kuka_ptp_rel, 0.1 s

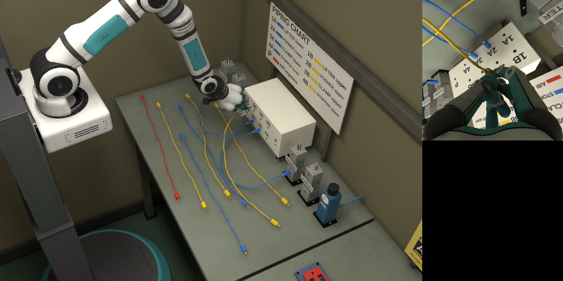R joints 4 53 110 0 -24 1, 687 -41 163, 66 -4 -75, 75 -6 66, 23, tips 0 32 91, 10 -1 145, -3 -10 124, 8 -14 107, -10 -1 145. Torso joints 940. Base. Camera -77 -1137 1398, 34 60 -73, 87 -49 0

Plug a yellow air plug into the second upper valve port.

PTP_REL {A1 -0.58, A2 0.95, A3 -1.67, A4 1.97, A5 2.11, A6 -1.68}
GRIP(30.2)
